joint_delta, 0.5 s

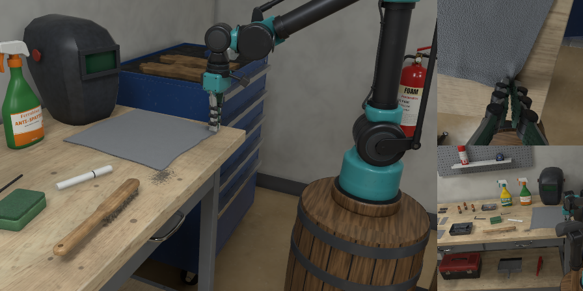R joints -13 3 121 0 90 18, 663 68 924, 0 0 -100, -8 -100 0, 4. Camera 220 1133 1370, 34 -85 -41, -92 -39 5

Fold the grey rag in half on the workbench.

R446475379499501551496
